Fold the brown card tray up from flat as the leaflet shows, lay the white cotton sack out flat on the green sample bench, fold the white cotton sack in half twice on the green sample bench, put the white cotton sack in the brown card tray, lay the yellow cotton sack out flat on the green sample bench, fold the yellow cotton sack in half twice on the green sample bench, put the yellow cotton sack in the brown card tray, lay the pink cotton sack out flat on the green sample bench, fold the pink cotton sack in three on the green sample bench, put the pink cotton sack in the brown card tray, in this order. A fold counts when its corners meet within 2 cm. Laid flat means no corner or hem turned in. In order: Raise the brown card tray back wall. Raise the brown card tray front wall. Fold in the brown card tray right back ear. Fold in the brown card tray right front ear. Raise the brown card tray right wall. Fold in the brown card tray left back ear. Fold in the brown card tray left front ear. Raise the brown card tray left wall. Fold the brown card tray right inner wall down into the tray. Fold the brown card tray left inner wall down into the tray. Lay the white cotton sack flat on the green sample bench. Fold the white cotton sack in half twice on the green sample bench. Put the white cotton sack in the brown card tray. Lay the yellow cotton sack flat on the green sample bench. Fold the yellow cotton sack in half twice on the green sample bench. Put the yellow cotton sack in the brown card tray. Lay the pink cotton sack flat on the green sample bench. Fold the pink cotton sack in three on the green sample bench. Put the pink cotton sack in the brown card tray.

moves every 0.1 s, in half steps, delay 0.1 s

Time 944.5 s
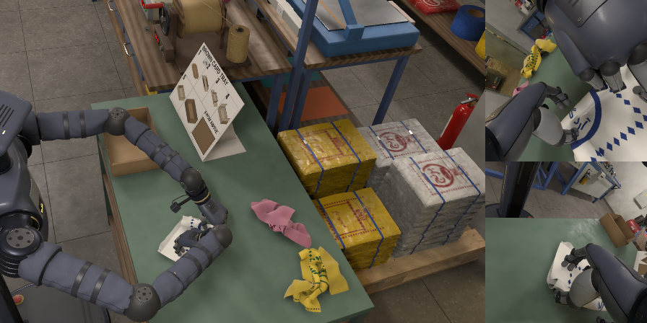C545 R492845479502600504417500556046t515517624i524577625m506577625r490540566l479539560e466788406 L510846507504600508418499557045t515483624i524423626m506423626r490460566l478461559e425777560

R494450492498524501500 L483450515499494503500
R488460490498538501500 L476460519499492503500
R486476487498548501500 L471476526499490503500
R486486485499554503500e475484438 L467486528497490504500e479472538
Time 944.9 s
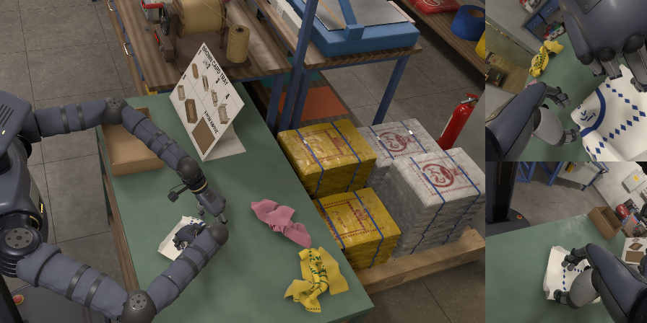C545 R490836477502600502431500572046t515517624i524577625m506577625r490540566l479539560e464785399 L507836511503600508415498553045t515483624i524423626m506423626r490460566l478461559e423770565

R485488483499554503500 L467488528497490504500e480470535
R485486483499554503500 L465486529499490503500
R486486485499554503500 L465486529499490503500
R484488486499554503500 L467486528497490504500
